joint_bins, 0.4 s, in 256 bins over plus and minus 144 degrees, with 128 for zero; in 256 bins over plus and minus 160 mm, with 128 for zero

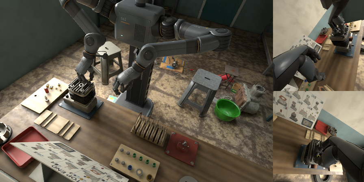R joints 114 59 -113 129 76 -65 116, 502 -73 201, -19 8 -98, 91 -36 -21, 4, tips 17 36 123, 24 56 125, 6 58 125, -13 42 56. L joints 76 90 -76 138 72 -47 40, 505 145 243, 0 0 -100, -83 56 0, 47, tips 17 -15 124, 26 -78 125, 6 -78 125, -13 -40 66. Torso joints 685. Base. Camera 1014 399 832, -65 -24 -72, -43 90 9

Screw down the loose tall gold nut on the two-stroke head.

128 119 132 118 148 114 164 0 128 128 128 128 128 128 128 128 128 128 128 128 128 128 128 128 128 128 128 126 128 128 128 128 128 128 128 128 128 128 128 128 128 128 128 128
